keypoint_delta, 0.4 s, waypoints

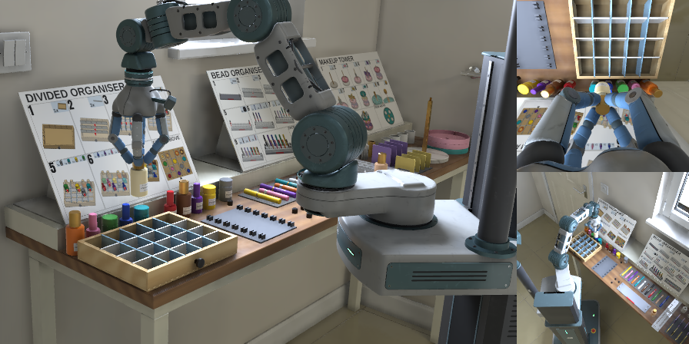R -241 401 1421, 0 100 0, -99 0 -11, 18, tips 0 -18 157, 18 0 157, 0 19 157, -19 0 157. Base. Camera 589, 1 29 96, 100 -5 0

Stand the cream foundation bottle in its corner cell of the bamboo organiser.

R447500361485500498513500501t500511495i484500492m500482491r516500492 B500500500
